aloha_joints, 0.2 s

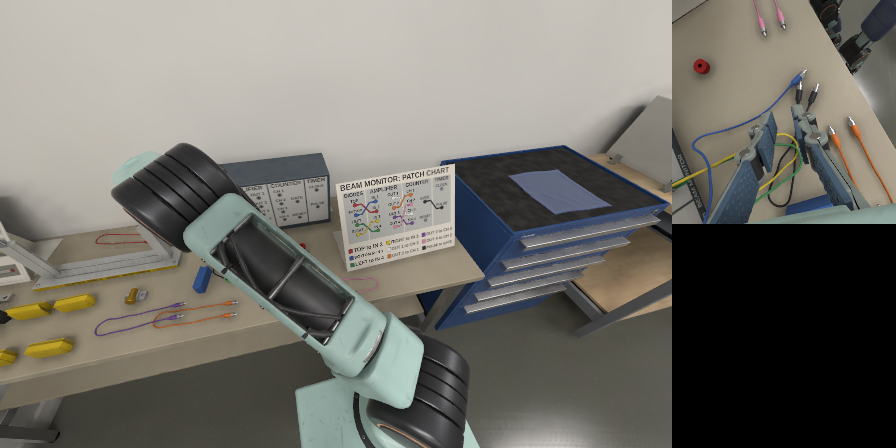R joints -49 53 -15 69 -4 81 144, 465 290 139, -12 -42 -90, -97 26 1, 22. Torso joints 419. Base. Head -14 46. Camera -2 115 706, 67 -17 -72, -25 -97 0
[-0.859, 0.917, -0.255, 1.203, -0.063, 1.412, 2.516, 0.16, 0.419, 0.000, 0.000, 0.000, -0.248, 0.800]

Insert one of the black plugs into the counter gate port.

[-0.835, 0.934, -0.278, 1.222, 0.030, 1.443, 2.671, 0.16, 0.419, 0.000, 0.000, 0.000, -0.248, 0.799]
